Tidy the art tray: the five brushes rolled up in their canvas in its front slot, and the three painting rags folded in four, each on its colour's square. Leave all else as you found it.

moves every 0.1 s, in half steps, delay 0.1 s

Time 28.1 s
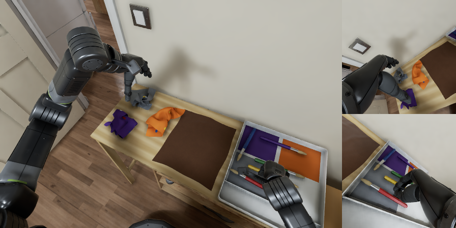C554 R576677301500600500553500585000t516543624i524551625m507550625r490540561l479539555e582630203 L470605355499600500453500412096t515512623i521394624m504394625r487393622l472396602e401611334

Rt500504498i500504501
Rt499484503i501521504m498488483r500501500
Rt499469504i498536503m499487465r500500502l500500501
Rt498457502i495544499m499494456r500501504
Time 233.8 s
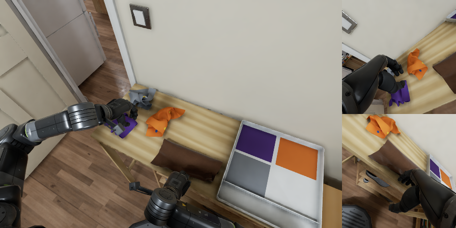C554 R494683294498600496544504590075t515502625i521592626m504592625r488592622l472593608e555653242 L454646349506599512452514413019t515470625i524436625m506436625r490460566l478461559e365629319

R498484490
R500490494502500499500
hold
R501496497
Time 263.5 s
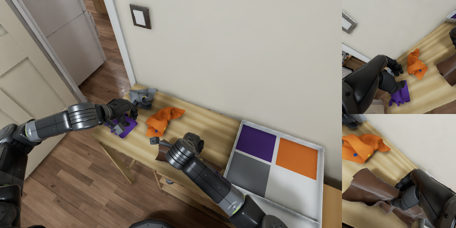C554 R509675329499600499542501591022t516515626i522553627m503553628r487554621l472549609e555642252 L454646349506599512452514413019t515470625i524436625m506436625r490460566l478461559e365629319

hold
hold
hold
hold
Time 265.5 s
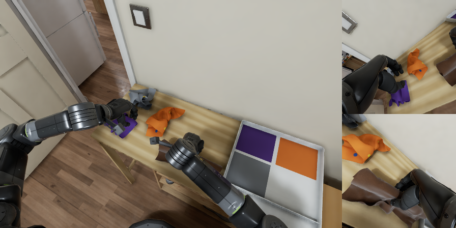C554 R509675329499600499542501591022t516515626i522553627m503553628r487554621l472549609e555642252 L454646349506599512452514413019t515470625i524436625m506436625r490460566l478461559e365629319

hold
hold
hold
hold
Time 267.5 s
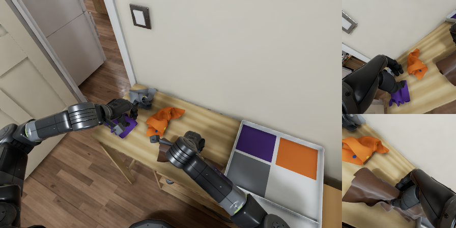C554 R510671329500600500542500591022t516515626i522553627m503553628r487554621l472549609e555640253 L454646349506599512452514413019t515470625i524436625m506436625r490460566l478461559e365629319

R526460489500502500500
R534470483
R539480479500502500500
R541486479
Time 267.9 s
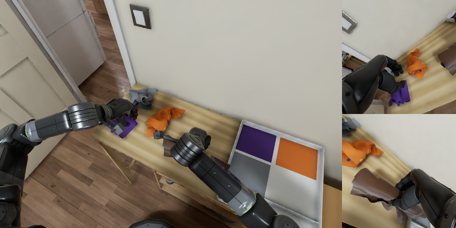C554 R515663327500600500544500590022t516515626i522553627m503553628r487554621l472549609e559636251 L454646349506599512452514413019t515470625i524436625m506436625r490460566l478461559e365629319

R541490479
R543490478
R545490477500502500500
R544490476
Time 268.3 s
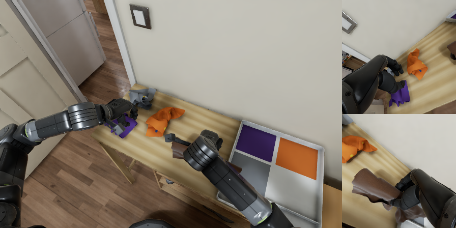C554 R524661323500600500544500590022t516515626i522553627m503553628r487554621l472549609e565635245 L454646349506599512452514413019t515470625i524436625m506436625r490460566l478461559e365629319

R546490475e529488464
R546492475e529486462
R544494476
R544498476500502500500
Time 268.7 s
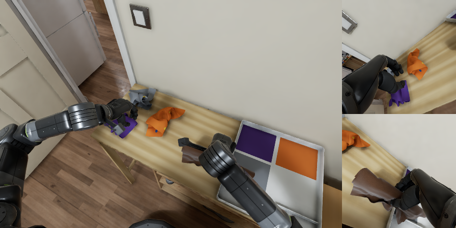C554 R534659319500600500545500589022t516515626i522553627m503553628r487554621l472549609e571633237 L454646349506599512452514413019t515470625i524436625m506436625r490460566l478461559e365629319

R542498476
R541498477
R542500474
R542500474
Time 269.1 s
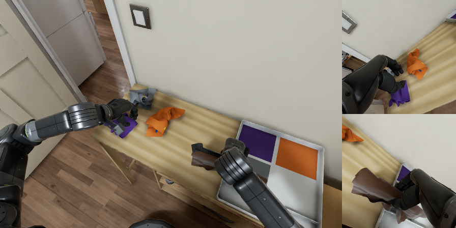C554 R543659314500600500546500589022t516515626i522553627m503553628r487554621l472549609e576633229 L454646349506599512452514413019t515470625i524436625m506436625r490460566l478461559e365629319

R540500475
R540500475
R542500474
R544498474
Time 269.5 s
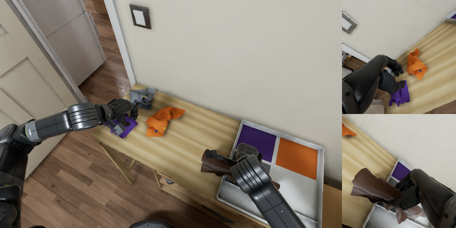C554 R552660309500600500546500589022t516515626i522553627m503553628r487554621l472549609e579631220 L454646349506599512452514413019t515470625i524436625m506436625r490460566l478461559e365629319

R544498474
R542500474500502500500
R542500476e511482460
R542500476
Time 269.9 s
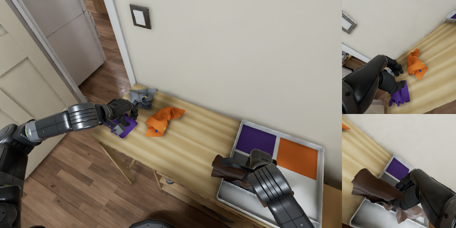C554 R562660304500600500546500589022t516515626i522553627m503553628r487554621l472549609e582629211 L454646349506599512452514413019t515470625i524436625m506436625r490460566l478461559e365629319

R542500476
R542500474
R540500475
R539500478
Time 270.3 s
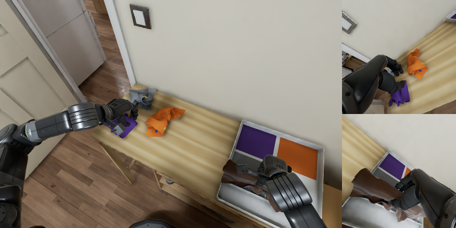C554 R571661299500600501546500589022t516515626i522553627m503553628r487554621l472549609e583626202 L455646349506599512452514413019t515470625i524436625m506436625r490460566l478461559e365629319

R539500478
R537498478
R534498481
R527498486
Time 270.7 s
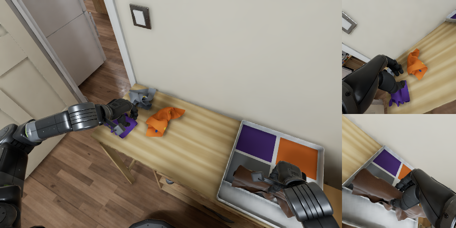C554 R580661294500600501546500589022t516515626i522553627m503553628r487554621l472549609e584623195 L455646349506599513452514413019t515470625i524436625m506436625r490460566l478461559e365629319

R517498489
hold
R501498497
hold
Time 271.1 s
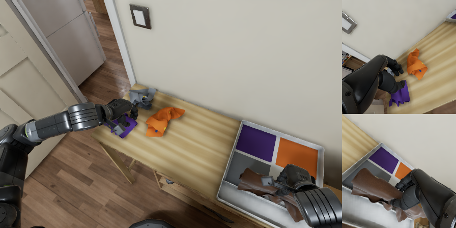C554 R584662292500600501546500589022t516515626i522553627m503553628r487554621l472549609e584622192 L455646349506599513452514413019t515470625i524436625m506436625r490460566l478461559e365629319

hold
hold
hold
R498496501
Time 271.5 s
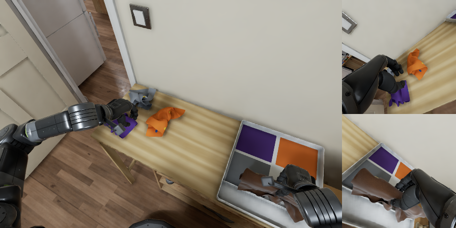C554 R584662292500600501546500589022t516515626i522553627m503553628r487554621l472549609e584622192 L455646349506599513452514413019t515470625i524436625m506436625r490460566l478461559e365629319

R496496501
hold
hold
hold
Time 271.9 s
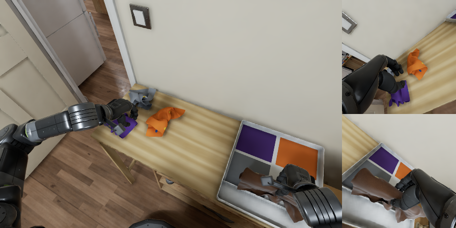C554 R584662292500600500546500589022t516515626i522553627m503553628r487554621l472549609e584622192 L455646349506599513452514413019t515470625i524436625m506436625r490460566l478461559e365629319

hold
hold
hold
hold
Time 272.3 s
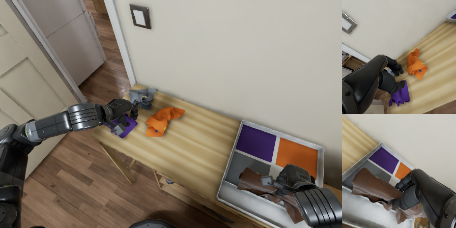C554 R584662292500600501546500589022t516515626i522553627m503553628r487554621l472549609e584622192 L455646349506599513452514413019t515470625i524436625m506436625r490460566l478461559e365629319

hold
hold
hold
hold
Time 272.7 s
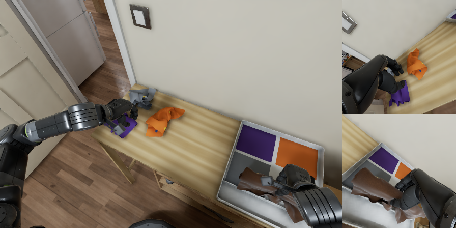C554 R584662292500600501546500589022t516515626i522553627m503553628r487554621l472549609e584622192 L455646349506599513452514413019t515470625i524436625m506436625r490460566l478461559e365629319

hold
hold
hold
hold
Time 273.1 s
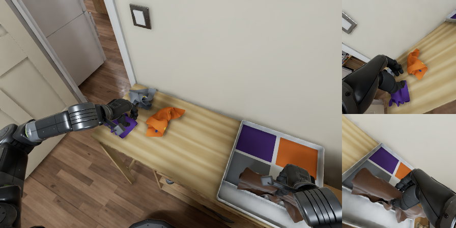C554 R584662292500600501546500589022t516515626i522553627m503553628r487554621l472549609e584622192 L455646349506599513452514413019t515470625i524436625m506436625r490460566l478461559e365629319

hold
hold
hold
hold
